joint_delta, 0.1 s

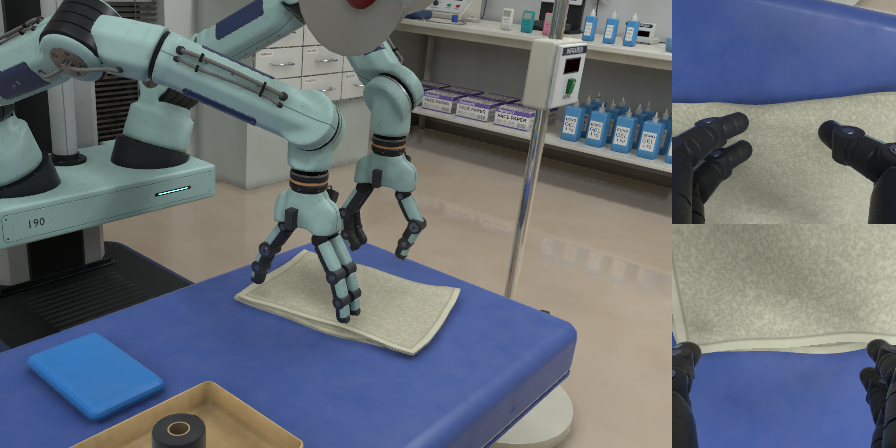R joints -10 65 22 61 -65 82 9, 703 13 58, -1 0 -100, 99 14 -1, 152, tips 0 -92 176, 15 90 178, -15 90 178. L joints 7 48 16 78 -59 74 -163, 690 230 79, -1 2 -100, 97 24 0, 66, tips 0 45 177, 15 -43 178, -15 -44 178. Torso joints 153. Camera 1395 -731 569, -60 71 -36, 74 66 7

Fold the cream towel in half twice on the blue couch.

R466537494398487565399500t500501501i500500500m500500500 L500501500500500499500499t500500500i500500500m500500500 T501
